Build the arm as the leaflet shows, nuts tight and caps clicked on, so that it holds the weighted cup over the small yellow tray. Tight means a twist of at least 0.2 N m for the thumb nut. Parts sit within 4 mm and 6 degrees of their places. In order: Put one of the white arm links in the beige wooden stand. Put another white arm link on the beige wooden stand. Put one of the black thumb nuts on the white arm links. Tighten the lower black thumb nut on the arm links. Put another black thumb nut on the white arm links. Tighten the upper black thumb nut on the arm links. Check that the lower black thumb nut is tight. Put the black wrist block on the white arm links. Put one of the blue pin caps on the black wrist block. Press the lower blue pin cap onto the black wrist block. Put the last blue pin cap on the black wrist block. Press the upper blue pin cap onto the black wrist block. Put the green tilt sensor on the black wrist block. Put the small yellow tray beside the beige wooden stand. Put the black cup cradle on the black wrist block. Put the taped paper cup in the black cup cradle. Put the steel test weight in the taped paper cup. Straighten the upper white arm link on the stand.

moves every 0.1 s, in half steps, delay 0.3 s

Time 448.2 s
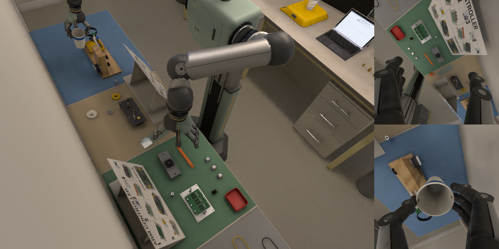C558 R365753554483599499405483473066t500455645i523536646m500538647r477536647e436671595 L509700361500600500400500502126t500576645i523426647m500426647r477426647e576623395

R502506601501516494500
R506508589501514492500
R509508578499512492500
R510508566499510492500
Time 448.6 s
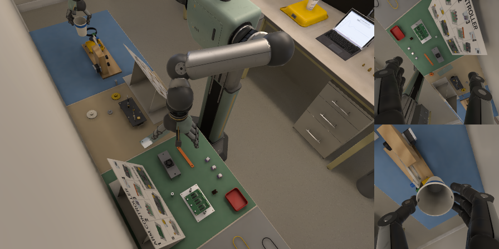C558 R362752577486599501402487487066t500455645i523536646m500538647r477536647e440672602 L509700361500600500400500502126t500576645i523426647m500426647r477426647e576623396

R513514562499510490500
R509516545499506490500
R505520523499504492500
R504514504499502494500
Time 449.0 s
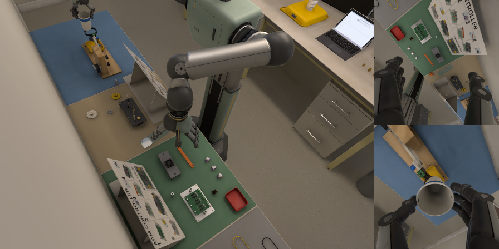C558 R363755595493600500400493497066t500455645i523536646m500538647r477536647e440673602 L509700361500600500400500502126t500576645i523426647m500426647r477426647e576623395

R504506500
hold
hold
hold
